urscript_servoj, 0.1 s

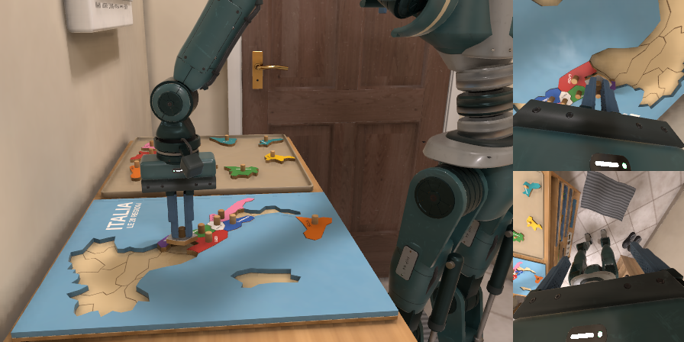R joints 96 34 -61 118 -69 115 -90, 332 -120 386, 0 0 -100, 0 -100 0, 110. L joints 33 111 -100 86 -47 32 -78, 94 669 47, 1 0 -100, 45 89 0, 10. Torso joints 498. Base. Camera -531 973 375, 77 -55 -32, -59 -81 0
servoj([1.6729, 0.5956, -1.0678, 2.0654, -1.2022, 2.0106, -1.5662]) # right
rq_move(0) # right
servoj([0.5751, 1.9442, -1.7460, 1.5032, -0.8233, 0.5665, -1.3657]) # left
rq_move(231) # left
set_torso([0.498])
set_base([0.000, 0.000, 0.0000])

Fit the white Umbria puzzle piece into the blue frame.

servoj([0.5761, 1.9359, -1.7515, 1.4976, -0.8209, 0.5618, -1.3673]) # left
rq_move(254) # left
set_base([0.000, 0.000, -0.0002])
